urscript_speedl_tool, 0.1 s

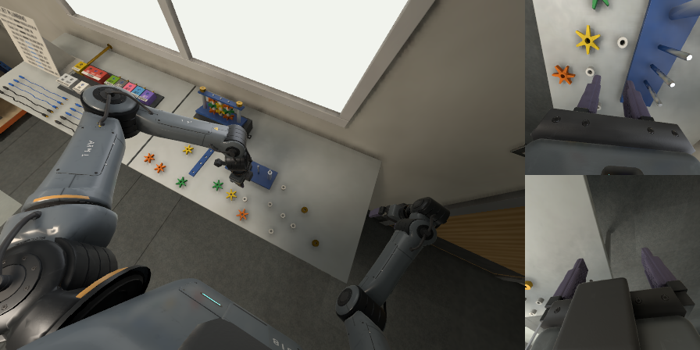R 510 748 90, 0 100 0, 89 0 -46, 94. L -84 730 258, 0 100 0, 45 0 89, 39. Base. Head 28 69. Camera 849, 0 93 36, 100 0 0

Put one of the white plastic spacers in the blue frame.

speedl(in_tool([0.000, 0.000, 0.000, 0.00, 0.00, 0.00]), a=5) # right
rq_move(0) # right
speedl(in_tool([0.072, 0.022, 0.190, 0.00, 0.00, 0.00]), a=5) # left
rq_move(148) # left
set_base([0.000, 0.000, 0.00])
set_head([0.00, 0.00])
